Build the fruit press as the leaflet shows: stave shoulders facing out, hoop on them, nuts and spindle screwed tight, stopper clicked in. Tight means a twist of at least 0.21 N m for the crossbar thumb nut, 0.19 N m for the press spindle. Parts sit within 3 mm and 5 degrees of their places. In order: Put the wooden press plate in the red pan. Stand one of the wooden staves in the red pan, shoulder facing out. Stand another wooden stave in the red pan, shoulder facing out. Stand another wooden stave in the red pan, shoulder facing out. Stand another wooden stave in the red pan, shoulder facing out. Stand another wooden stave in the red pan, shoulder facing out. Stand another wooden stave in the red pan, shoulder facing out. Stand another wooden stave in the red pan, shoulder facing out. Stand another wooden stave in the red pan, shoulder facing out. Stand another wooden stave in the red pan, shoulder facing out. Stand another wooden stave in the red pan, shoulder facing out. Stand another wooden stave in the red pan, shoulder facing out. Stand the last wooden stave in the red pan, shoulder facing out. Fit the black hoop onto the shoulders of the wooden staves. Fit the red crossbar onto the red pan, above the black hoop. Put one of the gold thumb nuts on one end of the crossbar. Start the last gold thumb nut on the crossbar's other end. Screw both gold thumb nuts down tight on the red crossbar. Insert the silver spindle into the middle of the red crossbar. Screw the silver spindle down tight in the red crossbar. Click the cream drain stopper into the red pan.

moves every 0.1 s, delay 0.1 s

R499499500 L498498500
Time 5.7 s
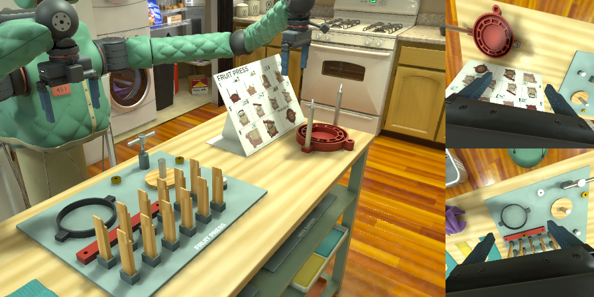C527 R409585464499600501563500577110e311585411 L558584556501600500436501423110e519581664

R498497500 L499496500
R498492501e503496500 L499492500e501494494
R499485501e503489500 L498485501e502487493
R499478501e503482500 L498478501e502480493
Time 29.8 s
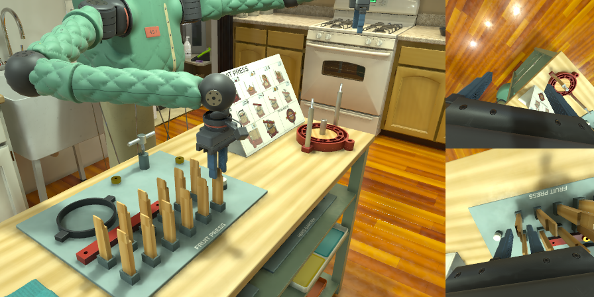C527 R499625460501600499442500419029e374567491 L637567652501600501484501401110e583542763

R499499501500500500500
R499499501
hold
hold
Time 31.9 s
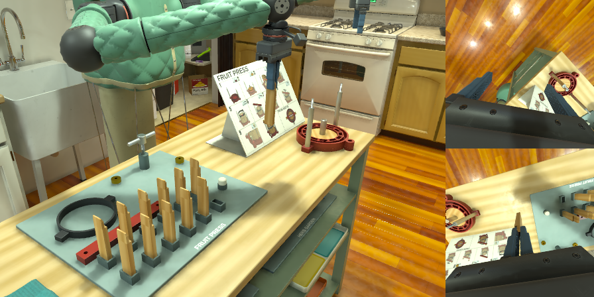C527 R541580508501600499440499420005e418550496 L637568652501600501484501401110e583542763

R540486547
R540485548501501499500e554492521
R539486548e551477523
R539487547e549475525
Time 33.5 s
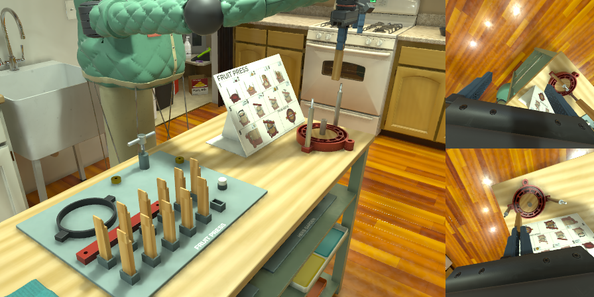C527 R606576584500600499436500423005e484540542 L637568652501600500484501401110e583542763

R497565498500500499500
R497563500
R498561502
R498550502
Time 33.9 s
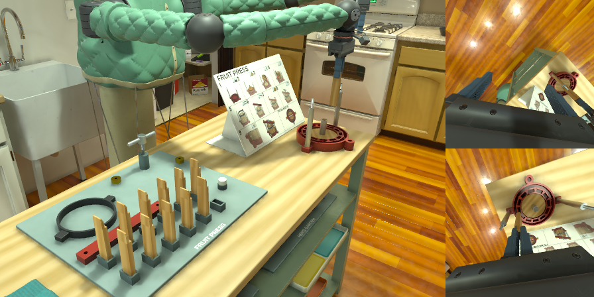C527 R606603584501600499436500423005e484554541 L637567652501600501484501401110e583542763

R498537501
R498519499
R498507499
hold
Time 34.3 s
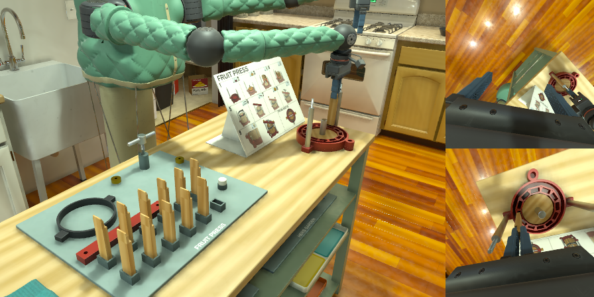C527 R606617585501600499436500423005e484560541 L637568652501600501484501401110e583542763

hold
hold
hold
hold
R497498500
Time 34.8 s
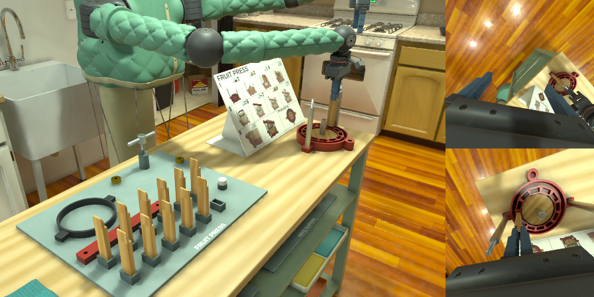C527 R606617584501600499436500423005e484560541 L637568652501600501484501401110e583542763

hold
hold
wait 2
R499498500
hold
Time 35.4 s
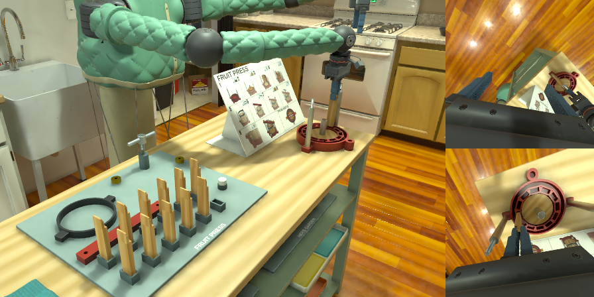C527 R605617584501600499436500423005e484560540 L637568652501600501484501401110e583542763

R499500499
R499502499
R499504500
R499504500
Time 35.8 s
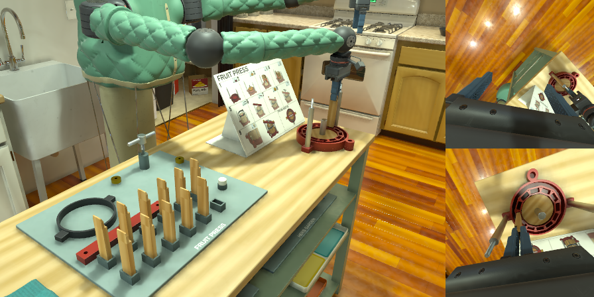C527 R606618584501600499436500423005e484561541 L637568652501600501484501401110e583542763

R498504500
R498503500
R498503500
R499503500
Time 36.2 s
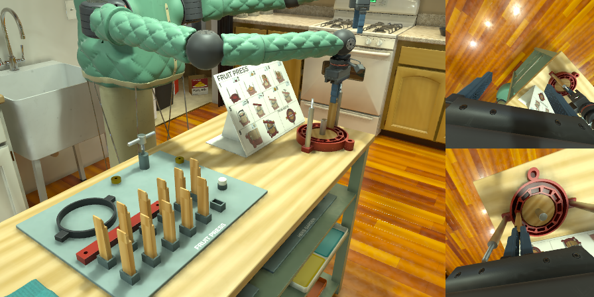C527 R606621584501600499436500423005e484562541 L637568652501600501484501401110e583542763

R499504500
R499504500
R498503500
R498503500
